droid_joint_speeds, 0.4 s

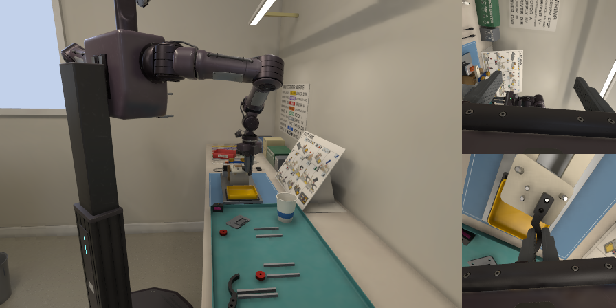R joints 84 51 -110 100 -67 -8 -123, 447 -249 991, 0 -1 -100, 99 -15 0, 9. L joints 29 107 -82 121 46 34 -12, 429 305 1241, 71 -71 0, 0 0 100, 110. Torso joints 916. Base. Camera -413 -919 1349, 72 65 -26, 67 -74 2

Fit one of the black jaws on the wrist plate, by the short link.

[-0.02, -0.02, -0.01, -0.02, 0.02, -0.01, -0.01, 0.94, 0.00, 0.00, 0.00, 0.00, 0.00, 0.00, 0.00, 0.00, 0.000, 0.000, 0.000, 0.000]
